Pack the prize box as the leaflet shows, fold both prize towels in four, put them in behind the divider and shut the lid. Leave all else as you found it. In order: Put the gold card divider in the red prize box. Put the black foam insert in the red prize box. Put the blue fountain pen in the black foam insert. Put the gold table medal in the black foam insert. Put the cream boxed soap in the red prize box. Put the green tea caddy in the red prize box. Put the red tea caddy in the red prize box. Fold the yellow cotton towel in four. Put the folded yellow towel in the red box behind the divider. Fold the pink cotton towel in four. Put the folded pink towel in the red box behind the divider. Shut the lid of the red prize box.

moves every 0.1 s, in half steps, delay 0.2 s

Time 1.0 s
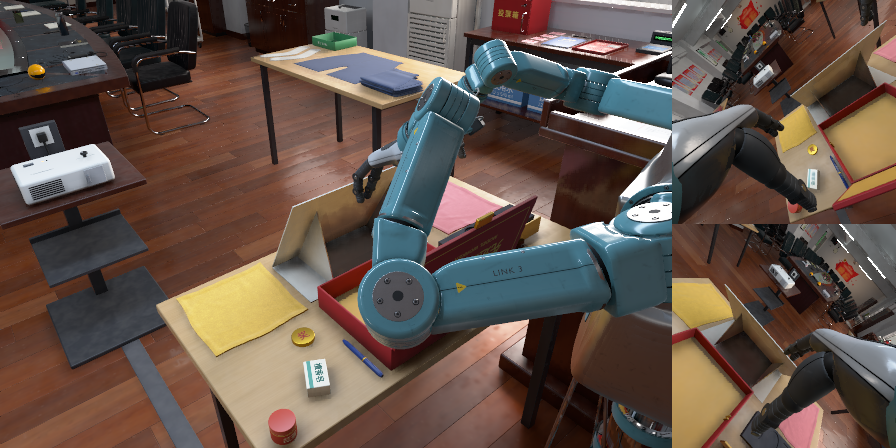C532 R551617515500600500427500569096t515488623i521606624m504606625e634593524 L517609440500600500573500431096t515512623i521394624m504394625e513601366

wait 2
R499502496496500501500
R498504490492502501500
R499508484486504502500e502496502
R498510476480504503500e505492503
R499510470476506504500e505494503
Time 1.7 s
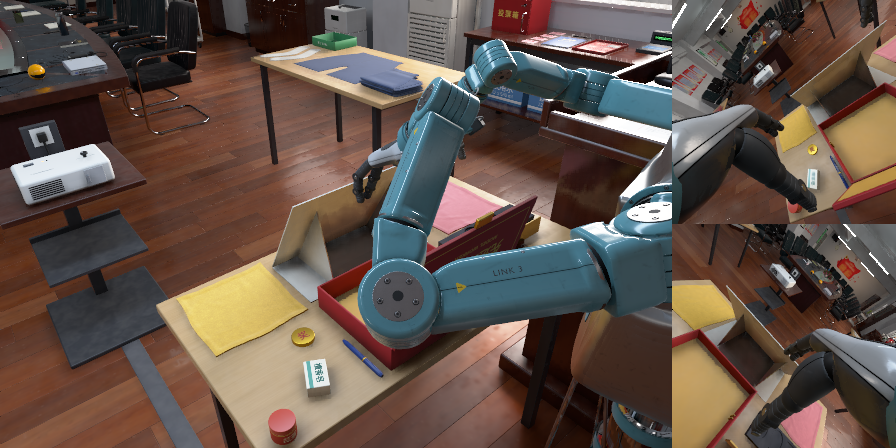C532 R551618513499600494428503570096t515488623i521606624m504606625e634593524 L517609440500600500573500431096t515512623i521394624m504394625e513601366

R497512462470510503500e502496502
R498512456462512503500e509494505
R500510451456516502500e509492505
R503508447451520500500e509492505
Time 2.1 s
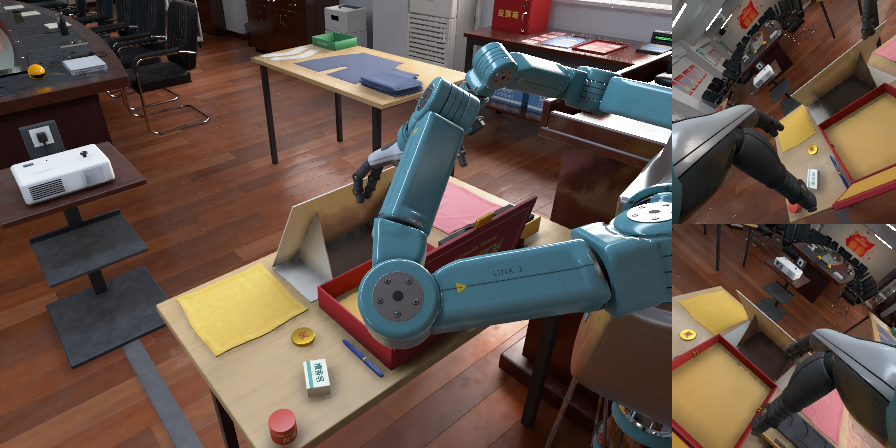C532 R550620504496596473433517572096t515488623i521606624m504606625e635592525 L517609439500600500573500431096t515512623i521394624m504394625e513601366

R504504440447524499500e509494505
R503500437440528496500e511492506
R505494436435534491500e511492506
R505486436431538486500e509490505
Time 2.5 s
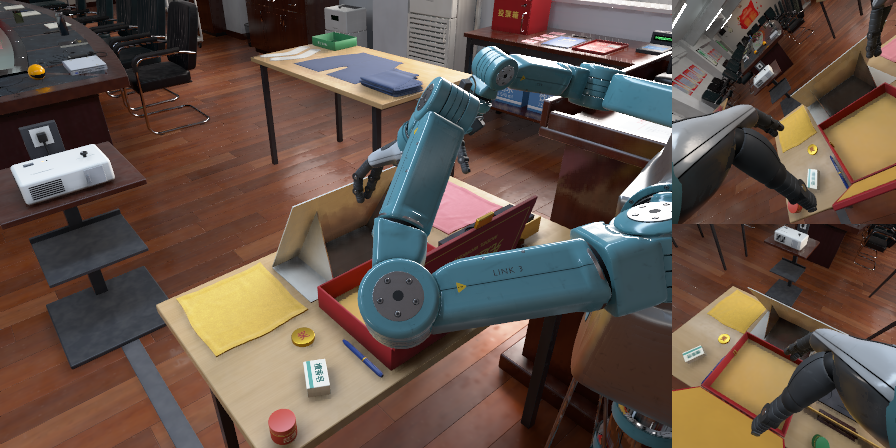C532 R551621491489579440445545570096t515488623i521606624m504606625e637590526 L517609439500600500573500431096t515512623i521394624m504394625e513601365

R506478438426542480500e513490506
R504470442421548475500e513490506
R501462449417552468500e517490507
R497456458416554460500e515490505
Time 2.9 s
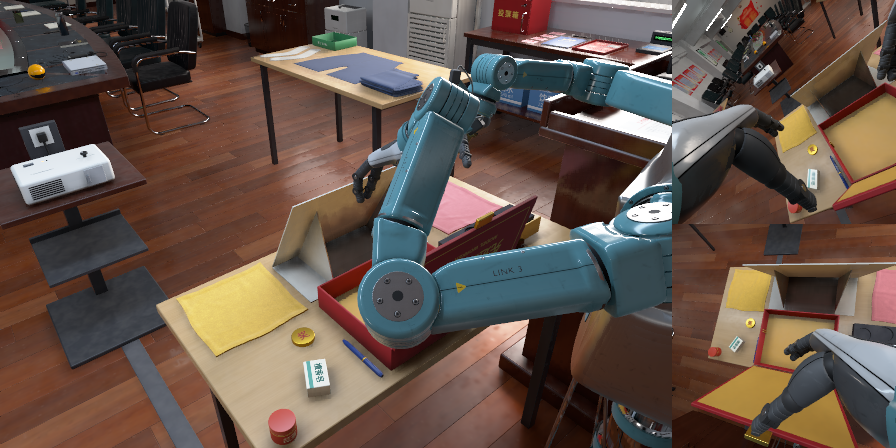C532 R551615476473542413474584548096t515488623i521606624m504606625e640588527 L517609439500600500573500431096t515512623i521394624m504394625e513601366

R495452468413558454500e513490506
R490448479410560447500e517490507
R486448492406560439500e515490505
R481448507405560433500e517490505
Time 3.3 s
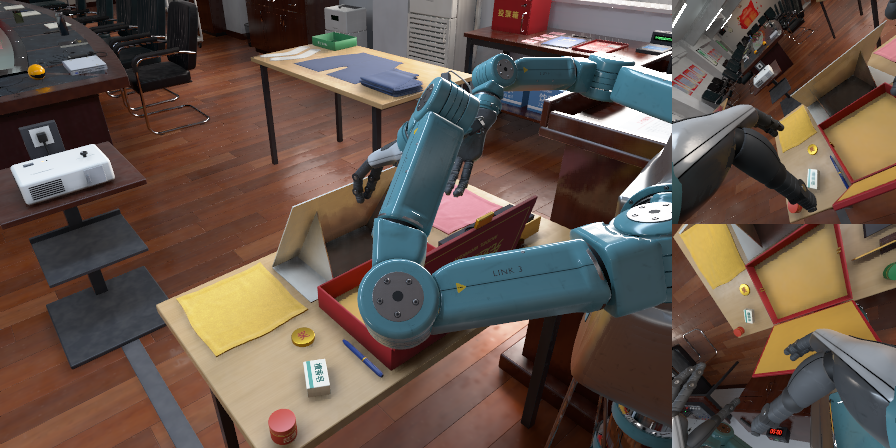C532 R549604469443500418515598490096t515488623i521606624m504606625e643586528 L517609439500600500573500431096t515512623i521394624m504394625e513601366

R477452520403558430500e517488505
R475454531400556428500e517488505
R469452546397558431500e521490506
R463444565396564439500e523486506
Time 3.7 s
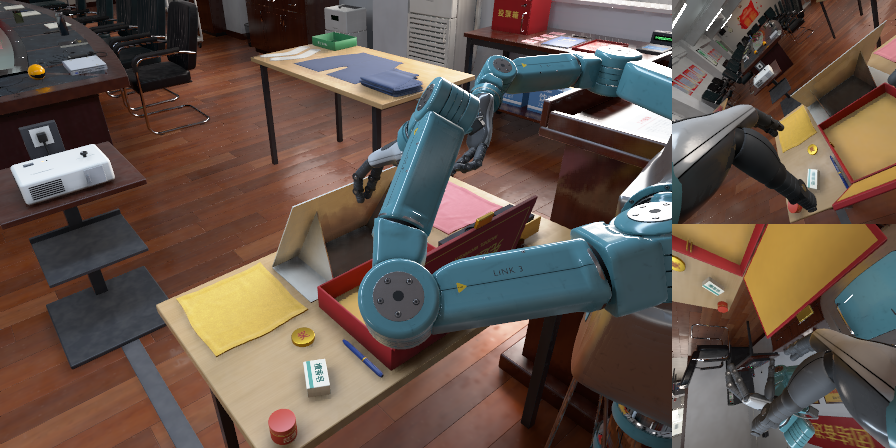C532 R543593474411493456535550421096t515488623i521606624m504606625e647583529 L517609439500600500573500431096t515512623i521394624m504394625e513601365

R460442584402568448500e525486506
R466446595412568460500e527484505
R479462601424568469500
R491480601430566470500
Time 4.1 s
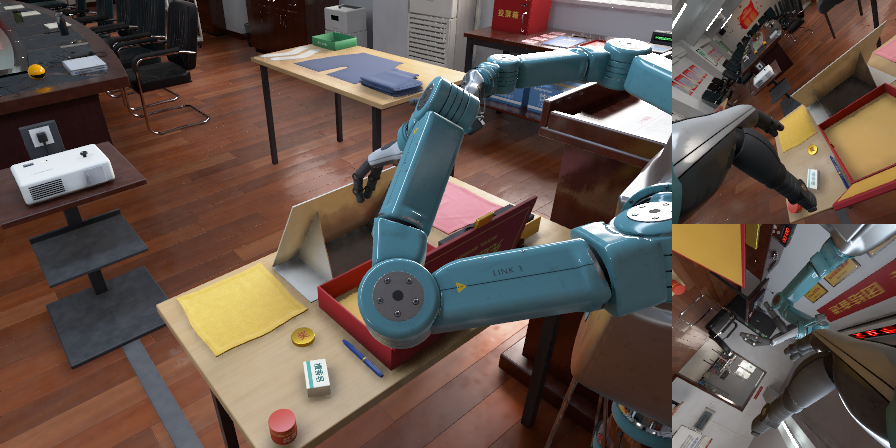C532 R534582493401515501495476403096t515488623i521606624m504606625e652579530 L517609439500600500573500431096t515512623i521394624m504394625e513601365

R505494597434562469500
R517508588436560469500
R530524580439558466500e527492505
R541536570441556466500e527494501
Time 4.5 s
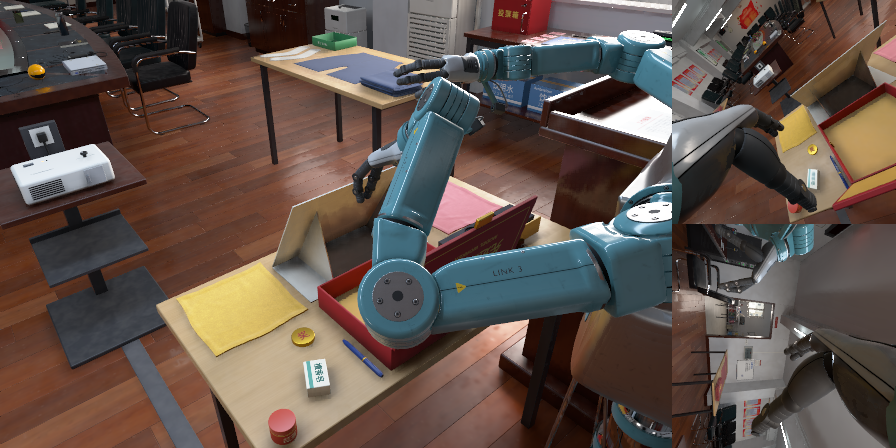C532 R535582514416546529447442439096t515488623i521606624m504606625e658576531 L517609439500600500573500431096t515512623i521394624m504394625e513601366

R551544558445552465500e524490500
R557544547449548466500
R561548534453544465500
R565546523458542467500
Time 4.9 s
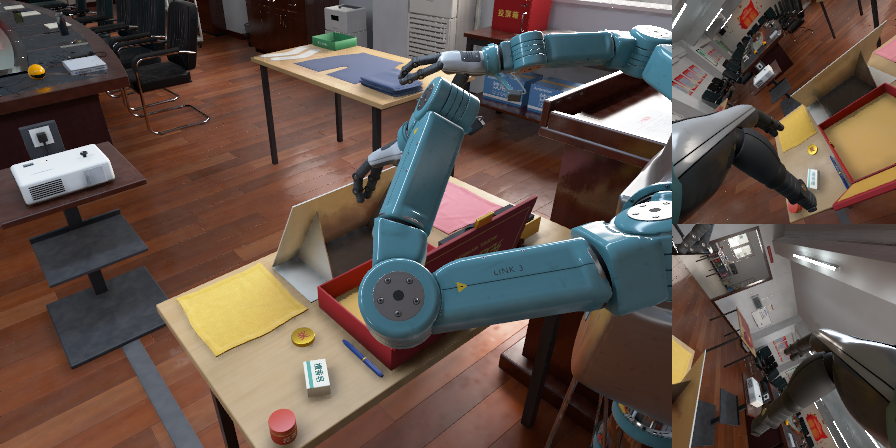C532 R546591527444577531418444490096t515488623i521606624m504606625e664574532 L517609439500600500573500431096t515512623i521394624m504394625e513601365

R567544515462540468500
R568542506466536469500
R565536501471532471500
R560530498475528472500
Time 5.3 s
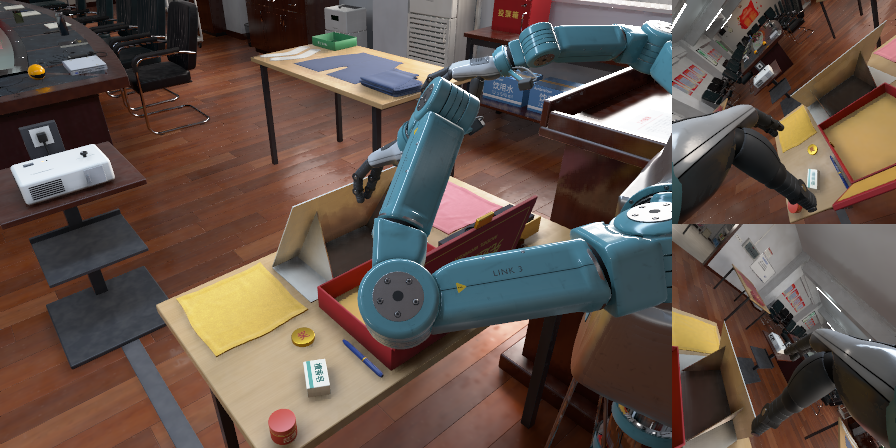C532 R562602530471594519410467528096t515488623i521606624m504606625e668572531 L517609439500600500573500431096t515512623i521394624m504394625e513601366

R554526497479524475500
R550522493482520479500
R543516492485516482500
R534512494489512486500
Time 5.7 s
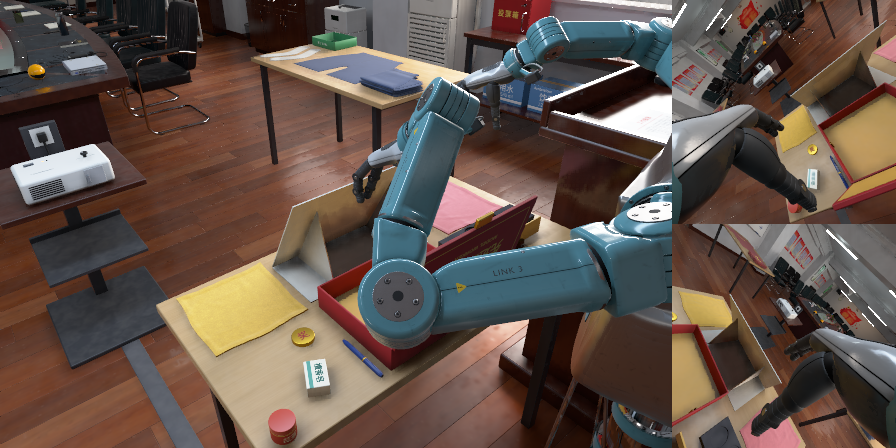C532 R574608529491599506413489548096t515488623i521606624m504606625e671571531 L517609439500600500573500431096t515512623i521394624m504394625e513601366

R524508496492508489500
R516506497495506493500
R508502499
hold
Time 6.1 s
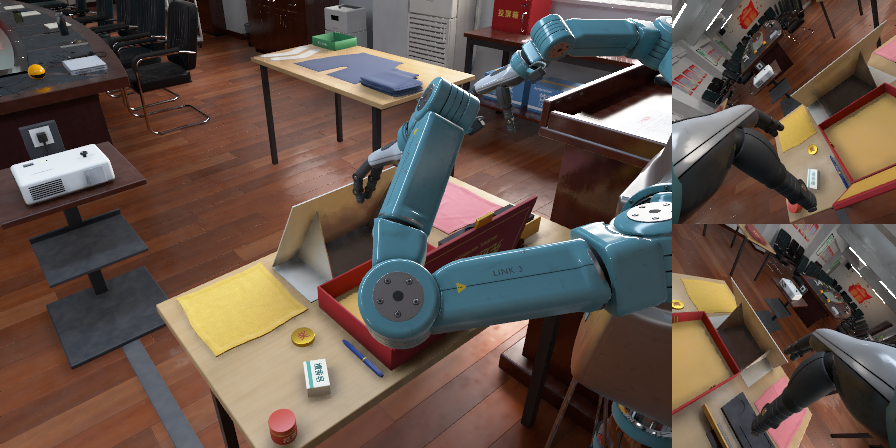C532 R580610528499600500416499555096t515488623i521606624m504606625e673571531 L517609439500600500573500431096t515512623i521394624m504394625e513601366

R500500500500500498500
hold
hold
hold
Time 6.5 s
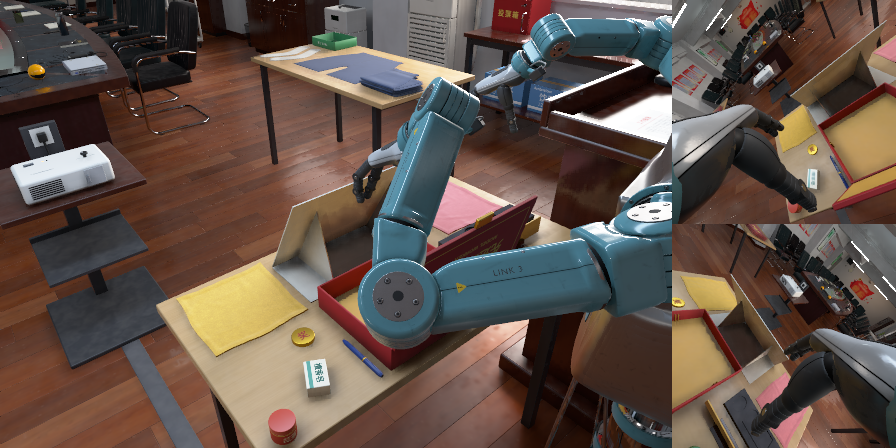C532 R581610527500600500416500555096t515488623i521606624m504606625e672571531 L517609439500600500573500431096t515512623i521394624m504394625e513601366

B500504499
B501511498
B501520497
B502528496
B502535494
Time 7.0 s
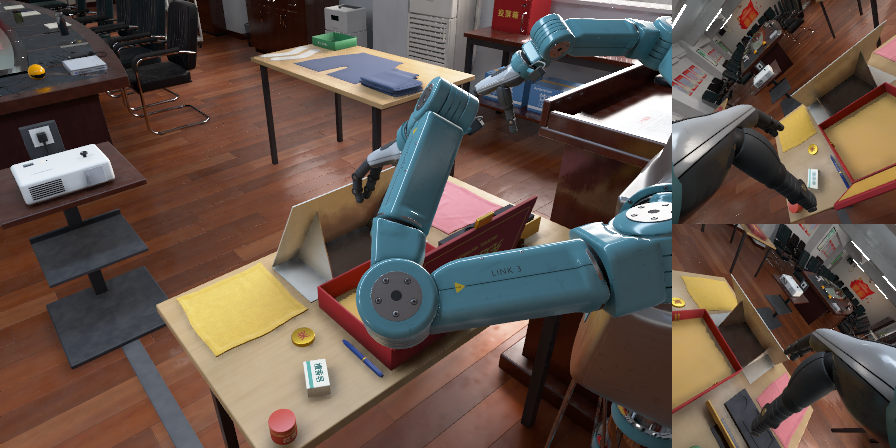C532 R579610526500600500417500555096t515488623i521606624m504606625e670571528 L516609438500600500573500431096t515512623i521394624m504394625e509601363

B503542493
B503548492
B503554491
B504559490
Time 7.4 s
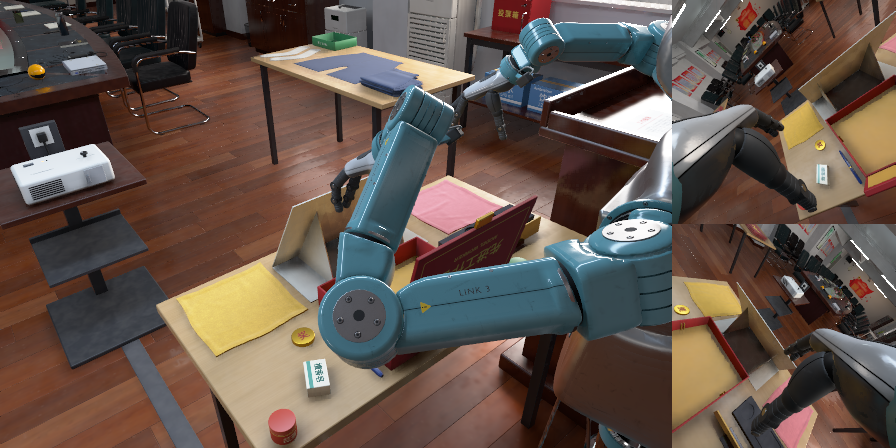C532 R569610516500600500418500557096t515488623i521606624m504606625e659571515 L504609429500600500571500430096t515512623i521394624m504394625e495601354

B504562489
B504565489
B505568488
B505570488
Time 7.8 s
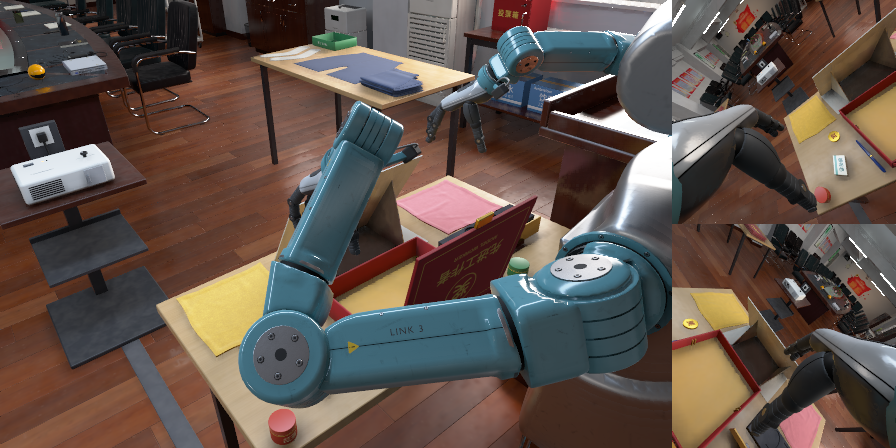C532 R553610500500600500419500559096t515488623i521606624m504606625e643571496 L485609415500600500569500428096t515512623i521394624m504394625e474601340

B505570488
B505569488
B505568489
B504566489
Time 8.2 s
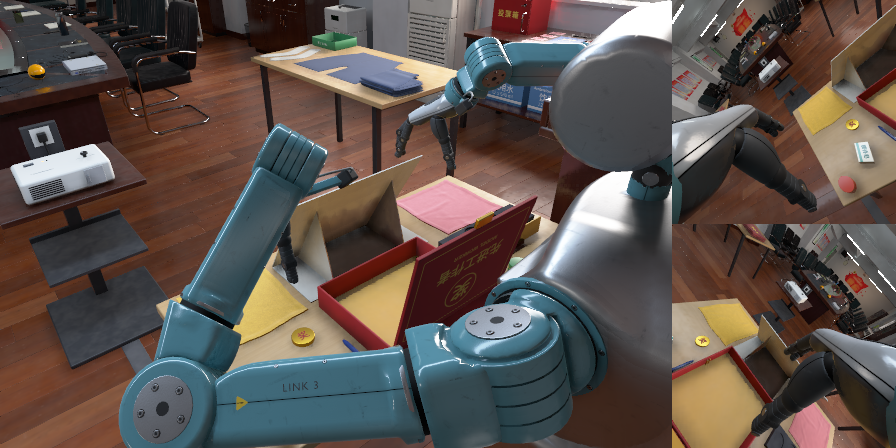C532 R534610482500600500422500562096t515488623i521606624m504606625e623571475 L463609400500600500566500425096t515512623i521394624m504394625e448601325

B504562489
B504558490
B503553491
B503548492
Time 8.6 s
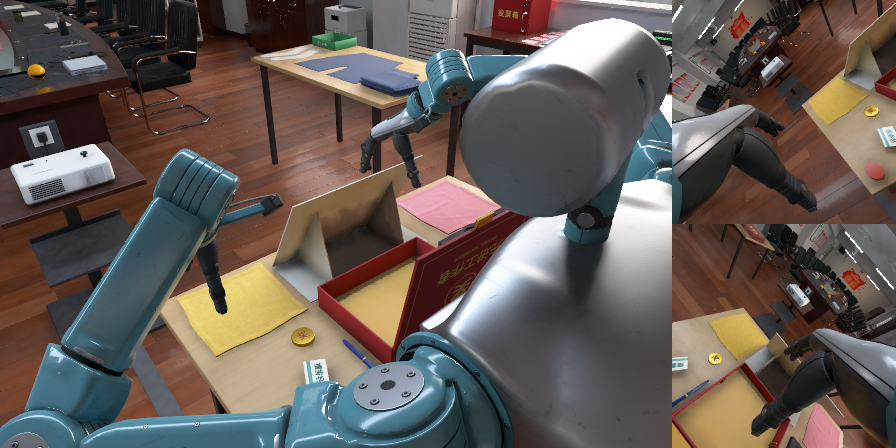C532 R515610466500600500424500565096t515488623i521606624m504606625e605571456 L441609386500600500564500423096t515512623i521394624m504394625e425601313

B503541493
B502534494
B501527496
B501519497
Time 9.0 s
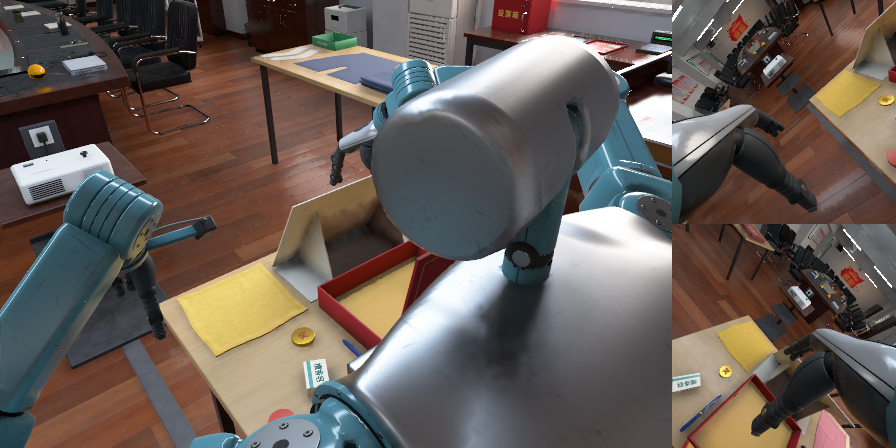C532 R502610455500600500425500567096t515488623i521606624m504606625e592571444 L426609377500600500562500421096t515512623i521394624m504394625e410601305

B501511498
B501505498
B501504496
B502508491
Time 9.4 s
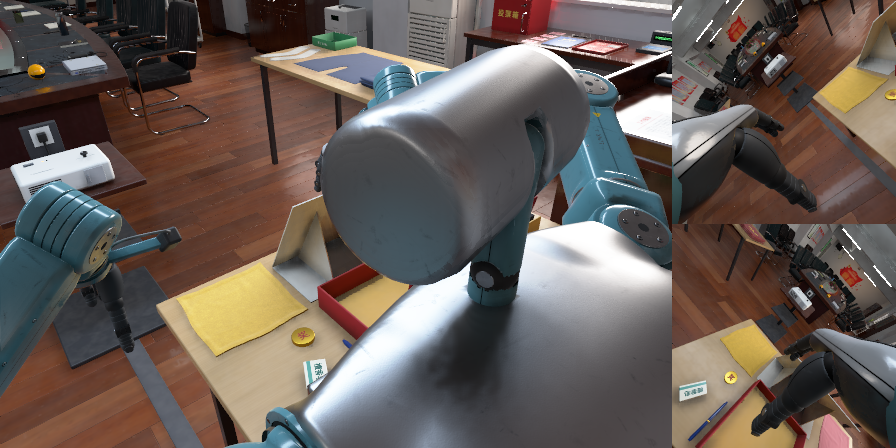C532 R497610451500600500426500567096t515488623i521606624m504606625e588571441 L421609374500600500561500421096t515512623i521394624m504394625e405601302

B503514485
B505520479
B506525473
B508530467
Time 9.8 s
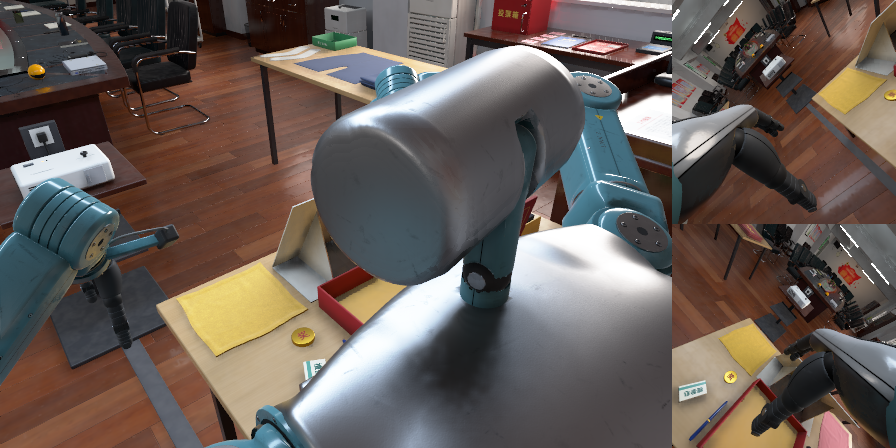C532 R498610451500600500428500570096t515488623i521606624m504606625e588571436 L419609377500600500558500419096t515512623i521394624m504394625e399601306

B509535462
B510540457
B512544452
B513547448
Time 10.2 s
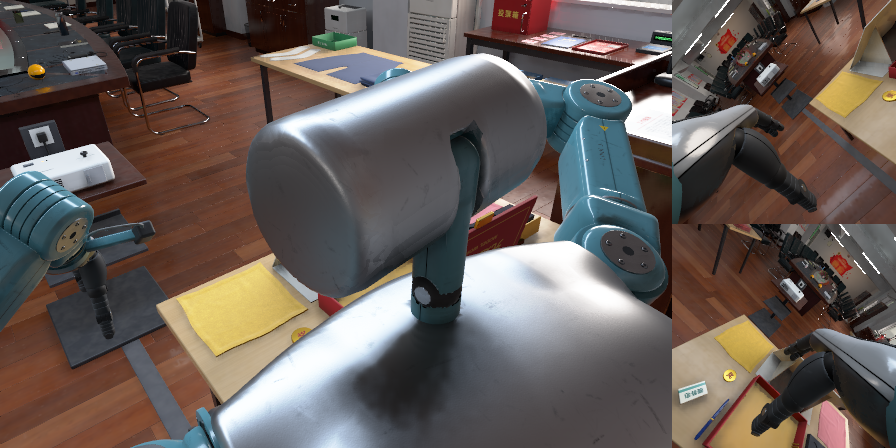C532 R498610449500600500436500577096t515488623i521606624m504606625e586571423 L412609383500600500550500413096t515512623i521394624m504394625e383601315

B515551444
B516555440
B517558436
B518561432
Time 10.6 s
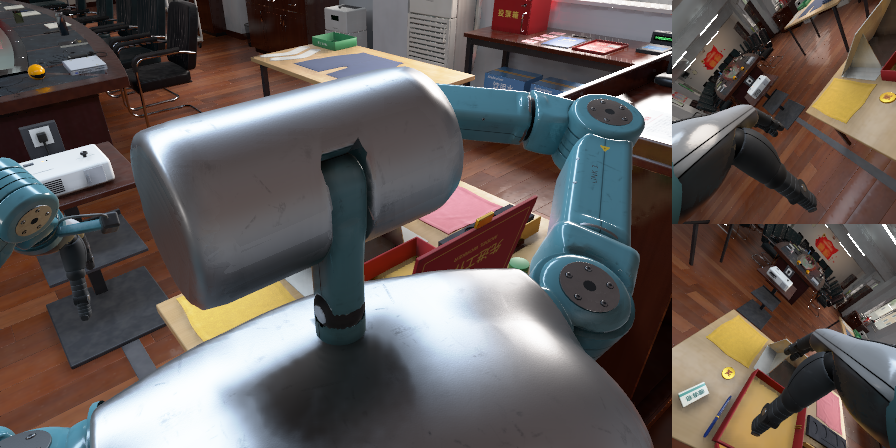C532 R499610445500600500450500586096t515488623i521606624m504606625e581571405 L403609395500600500535500406096t515512623i521394624m504394625e363601333

B519563429
B519565428
B520567426
B521568424
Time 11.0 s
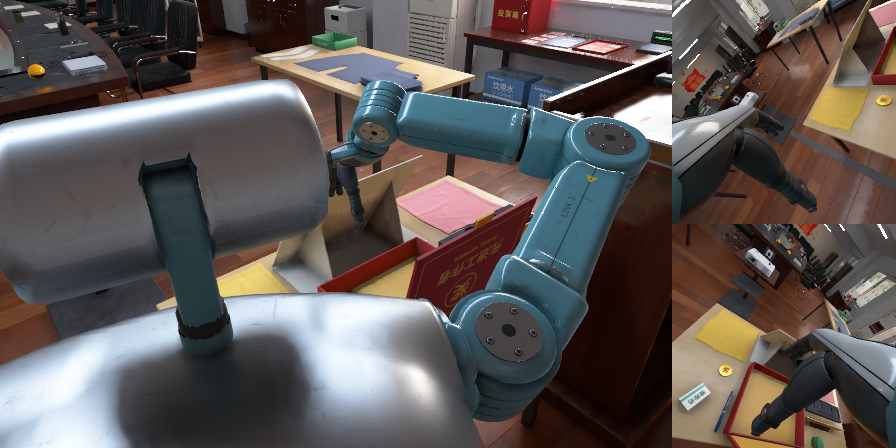C532 R498610441500600500469500595096t515488623i521606624m504606625e570571384 L394609411500600500514500401096t515512623i521394624m504394625e342601360

B521569423
B521570422
B521570422
B522570423
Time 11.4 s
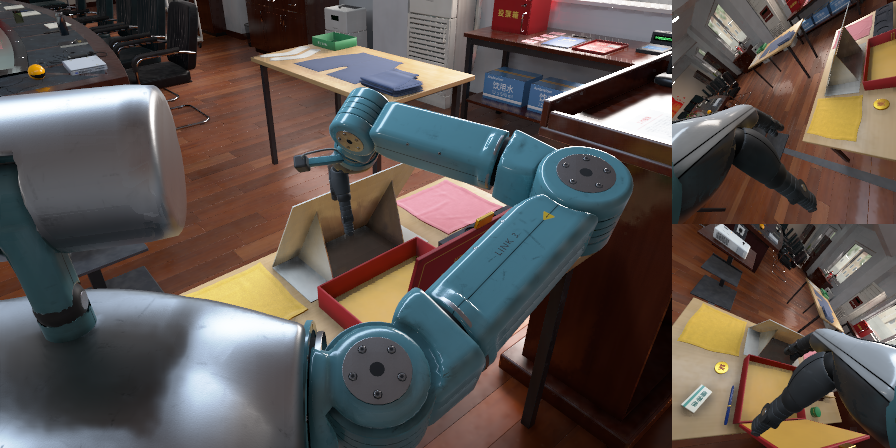C532 R497610436500600500492500600096t515488623i521606624m504606625e553571364 L388609432500600500491500400096t515512623i521394624m504394625e326601394

B521569423
B521568424
B520567426
B519565428
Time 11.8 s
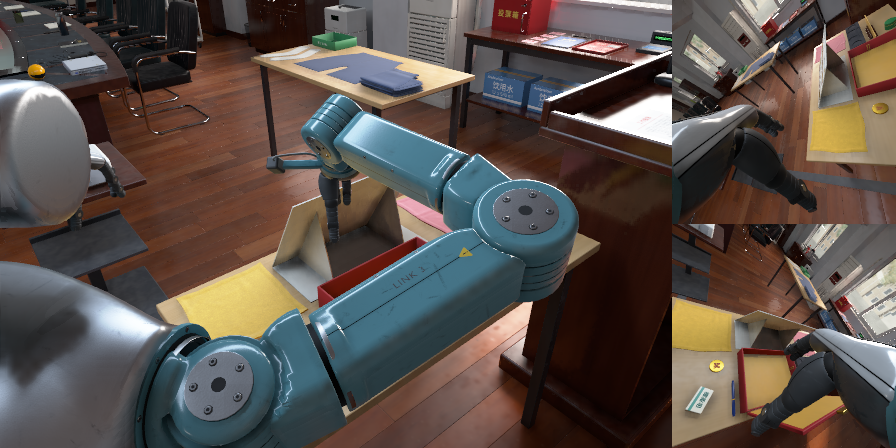C532 R494610432500600500516500599096t515488623i521606624m504606625e532571348 L388609453500600500468500405096t515512623i521394624m504394625e318601432

B518563431
B518560434
B517557437
B516554440
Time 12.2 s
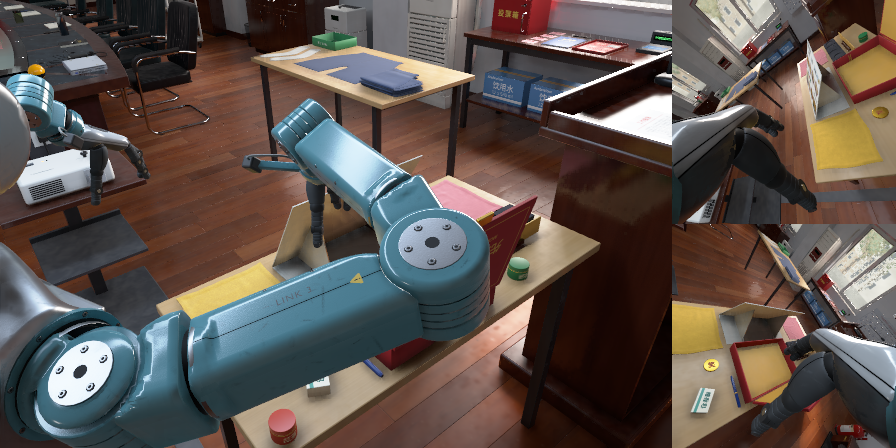C532 R490610429500600500537500593096t515488623i521606624m504606625e510571339 L391609473500600500448500415096t515512623i521394624m504394625e319601466

B514550444
B513546448
B511542453
B510538459
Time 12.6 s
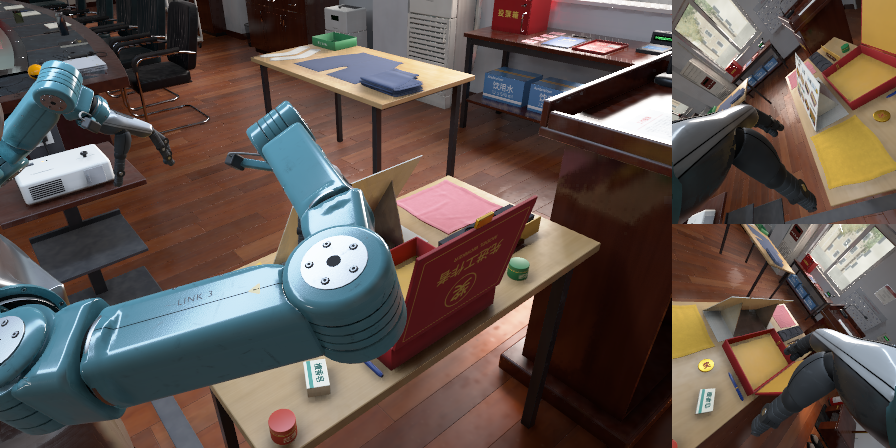C532 R487610427500600500553500585096t515488623i521606624m504606625e492571335 L398609488500600500433500425096t515512623i521394624m504394625e325601493

B509534464
B507529469
B506523474
B505518480
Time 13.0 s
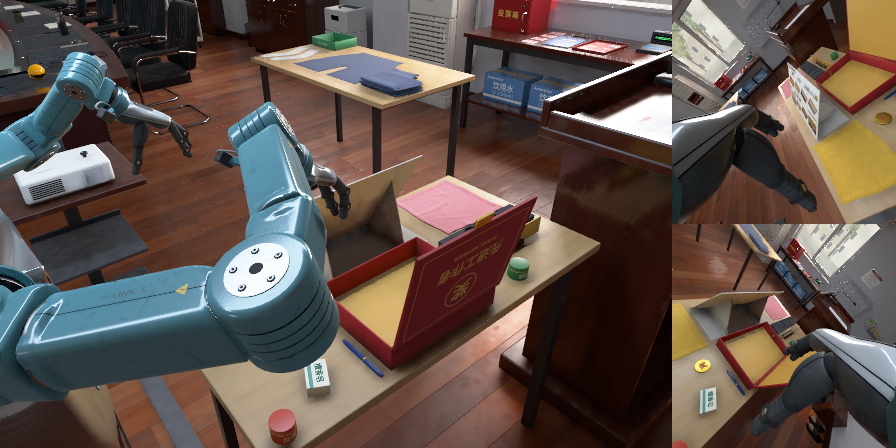C532 R485610426500600500563500578096t515488623i521606624m504606625e479571334 L404609497500600500425500434096t515512623i521394624m504394625e331601510

B503513486
B501507492
B500503496
B500504496
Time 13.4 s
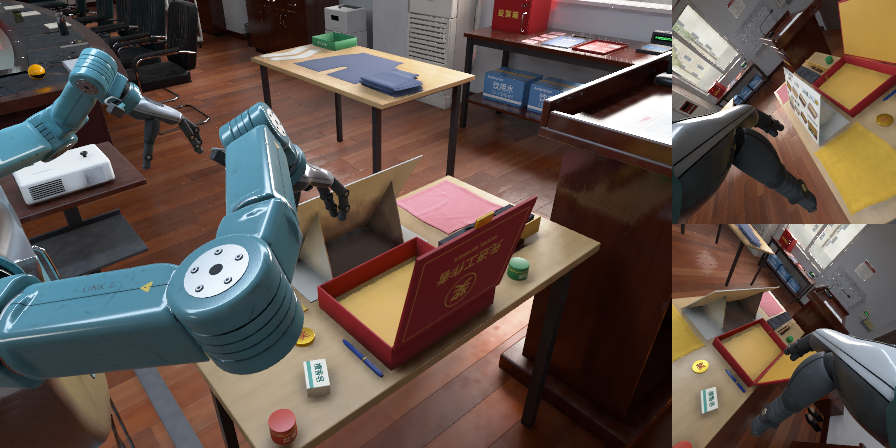C532 R484610425500600500567500574096t515488623i521606624m504606625e474571334 L407609501500600500421500438096t515512623i521394624m504394625e335601517

B499508491
B498514485
B497520479
B496526474
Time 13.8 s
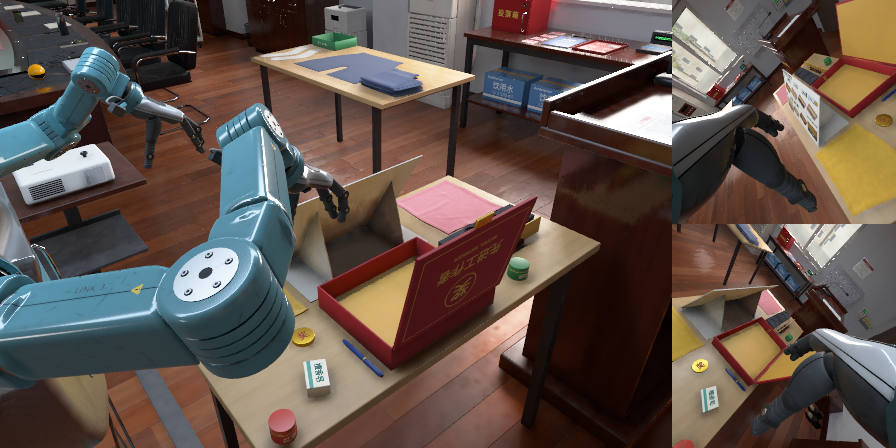C532 R484610424500600500569500573096t515488623i521606624m504606625e470571333 L408609502500600500420500440096t515512623i521394624m504394625e336601520

B495531469
B495535463
B495540458
B495545454
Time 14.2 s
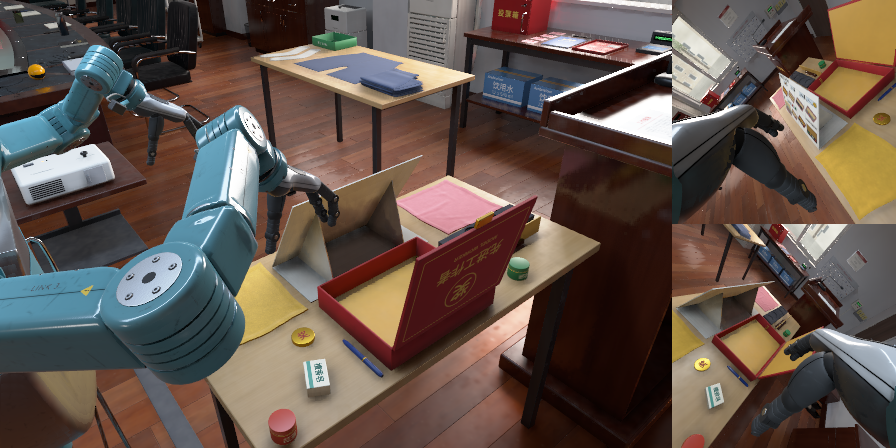C532 R477610421500600500574500567096t515488623i521606624m504606625e455571332 L408609505500600500415500447096t515512623i521394624m504394625e339601530

B494549450
B494552445
B494556441
B494559438
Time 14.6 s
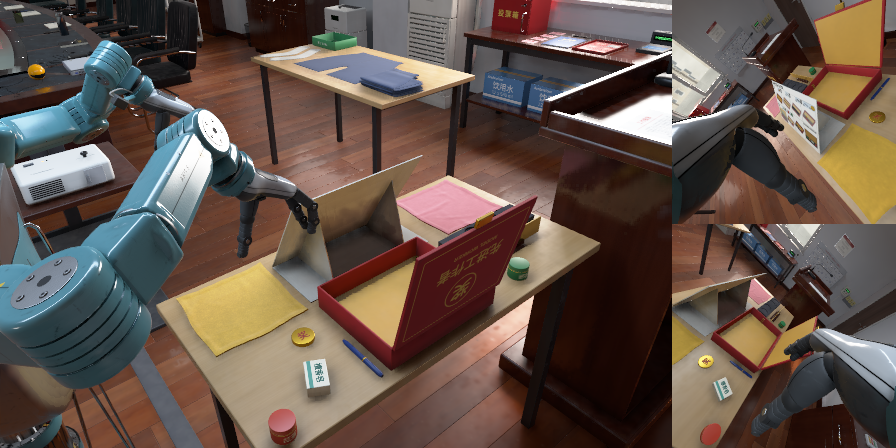C532 R467610418500600500583500555096t515488623i521606624m504606625e431571333 L411609511500600500408500460096t515512623i521394624m504394625e346601547

B493562435
B493565432
B493568429
B493570427
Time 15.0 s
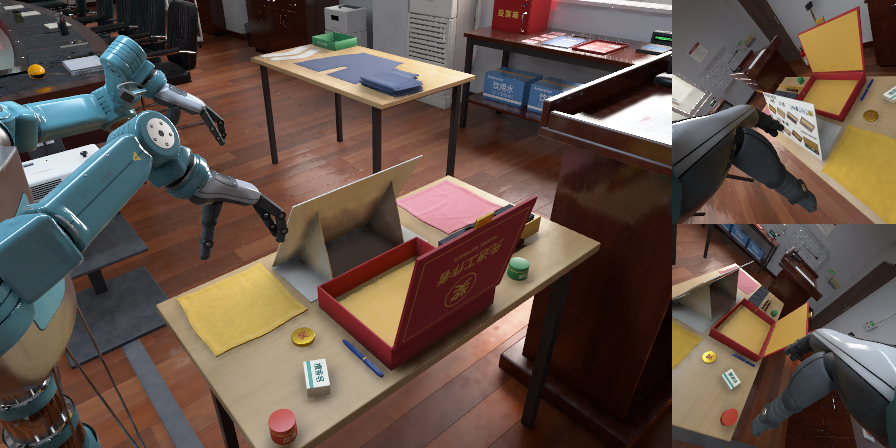C532 R453610416500600500593500538096t515488623i521606624m504606625e400571339 L416609518500600500402500479096t515512623i521394624m504394625e360601566

B493571426
B493572425
B493573424
B493573424
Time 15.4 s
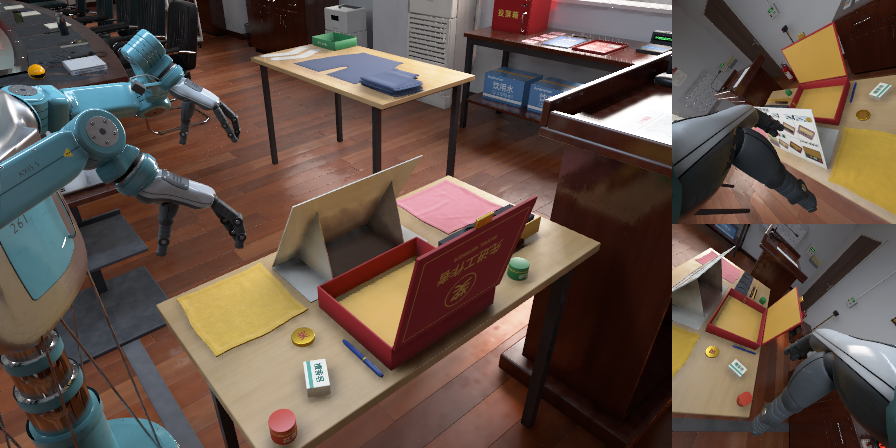C532 R436610417500600500599500516096t515488623i521606624m504606625e367571354 L423609524500600500400500501096t515512623i521394624m504394625e379601584

B493573424
B493572424
B493571425
B493570427
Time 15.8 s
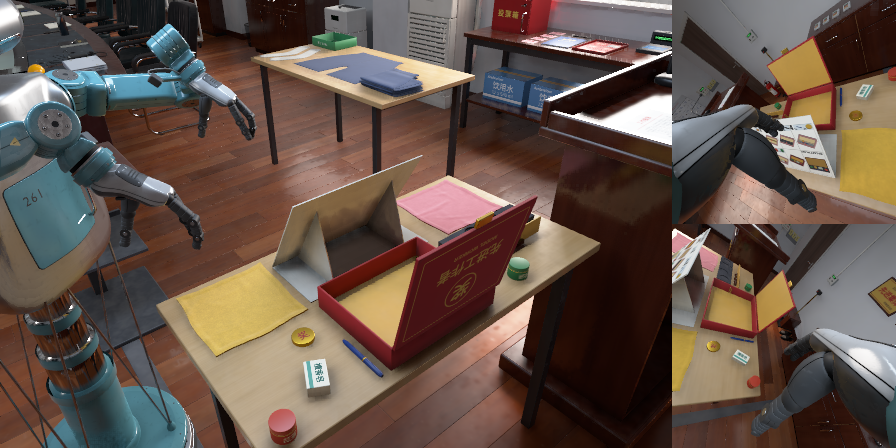C532 R420610422500600500600500493096t515488623i521606624m504606625e338571377 L432609529500600500403500524096t515512623i521394624m504394625e403601597

B493568429
B494566432
B494563434
B493560437
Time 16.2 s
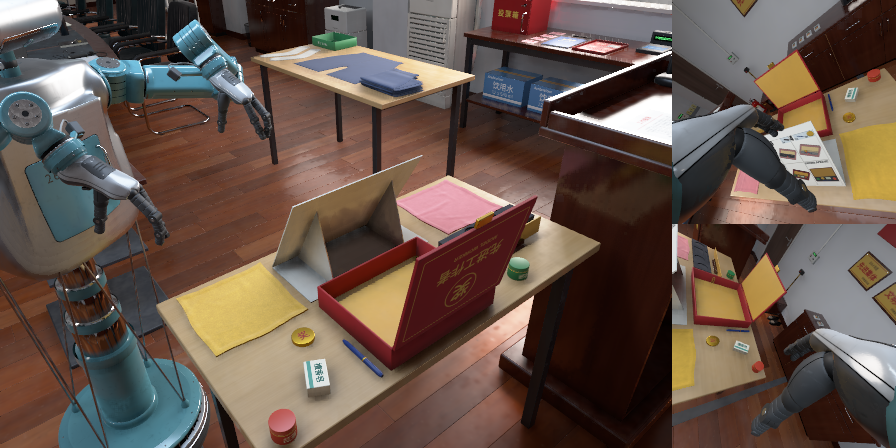C532 R405610430500600500596500471096t515488623i521606624m504606625e316571404 L441609532500600500411500545096t515512623i521394624m504394625e428601605

B493557440
B494554444
B494550448
B494545453
